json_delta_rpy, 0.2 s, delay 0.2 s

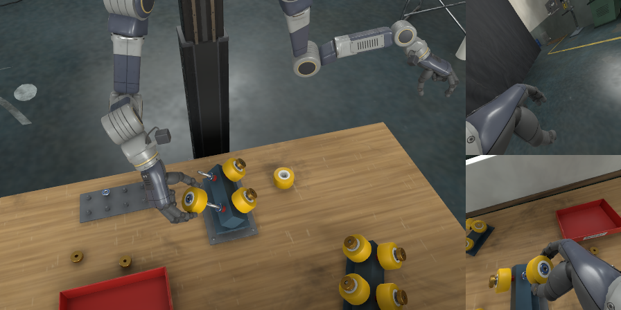R 524 -158 148, -1 71 -71, 84 -38 -39, 52, tips 15 12 124, 24 79 125, 6 79 125, -10 43 56, -22 42 51. L 266 698 80, 19 16 -97, -49 -84 -23, 62, tips 15 -8 124, 24 -85 125, 6 -85 125, -10 -40 67, -21 -39 59. Base. Camera 1009 -188 870, -63 16 -76, 26 97 0

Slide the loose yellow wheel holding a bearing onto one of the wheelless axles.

{"right": {"position": {"x": 0.0, "y": 2.7, "z": -2.5}, "grip": 0.39}, "left": {"grip": 0.65}}
